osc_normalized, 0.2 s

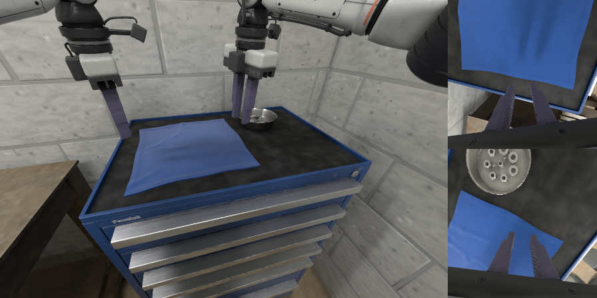R 574 -177 1061, 11 3 -99, -93 -36 -11, 32. L 572 125 1059, 11 2 -99, -93 -35 -11, 32. Camera 157 -22 1242, 81 -20 -55, -25 -97 0

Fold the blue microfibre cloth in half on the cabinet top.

[0.129, -0.018, -0.046, 0.017, -0.013, -0.264, 0.50, 0.054, -0.039, -0.035, 0.018, -0.023, -0.254, 0.49]
